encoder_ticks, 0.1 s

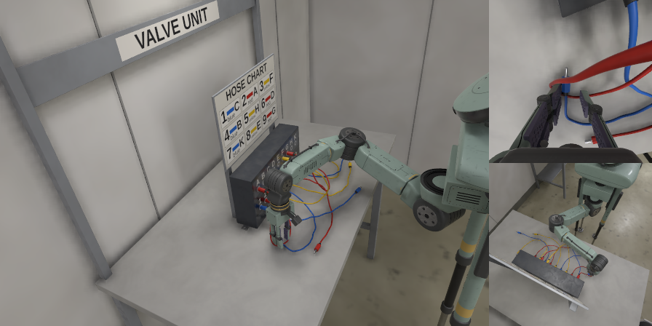R joints 31 104 -83 103 105 -93 94, 676 187 25, 1 0 -100, -34 -94 0, 33. Torso joints 590. Base. Camera 267 990 934, 46 -70 -54, -87 -48 -11
2398,3231,1104,3225,3242,986,3116,33,590,0,0,2048

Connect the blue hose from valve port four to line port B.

2394,3228,1099,3216,3240,984,3108,33,589,0,0,2048
